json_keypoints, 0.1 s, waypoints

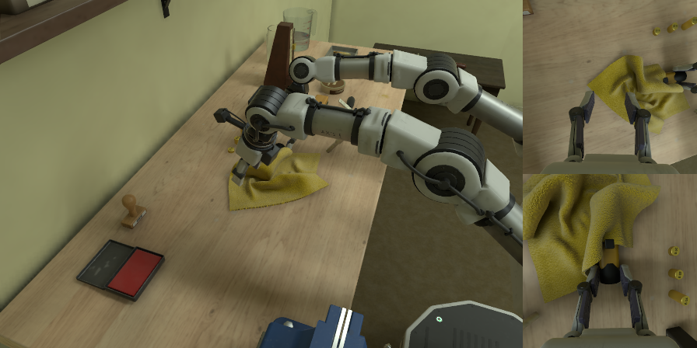R 752 -82 27, 16 37 -91, 99 -3 16, 33. L 758 126 104, 33 -21 -92, -26 -96 12, 51. Camera 460 754 687, 29 -70 -65, -93 -37 -2
{"right": {"points": [732.3, -126.3, 136.3, 725.6, -81.1, 22.2, 778.0, -82.5, 30.9]}, "left": {"points": [717.8, 150.8, 214.9, 748.3, 92.2, 108.7, 766.9, 159.9, 100.2]}}

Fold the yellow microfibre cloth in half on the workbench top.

{"right": {"points": [732.2, -126.6, 136.7, 731.2, -81.4, 23.6, 772.8, -82.6, 30.6]}, "left": {"points": [735.2, 87.6, 194.7, 770.9, 23.5, 93.3, 795.6, 89.3, 85.2]}}
